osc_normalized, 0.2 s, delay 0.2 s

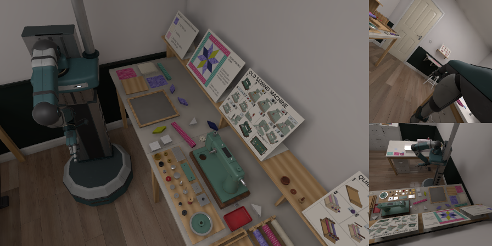R 342 29 126, 47 5 -88, 88 -1 47, 72, tips 15 -12 123, 16 106 124, 6 44 74. Base. Camera 1155 357 1247, -63 20 -75, 23 97 7

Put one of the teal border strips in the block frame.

[0.000, 0.000, 0.000, 0.000, 0.000, 0.000, -0.49, 0.000, 0.000, 0.000, 0.000, 0.000, 0.000, 0.000, 0.000, 0.000, -0.280, 0.000, 0.002]
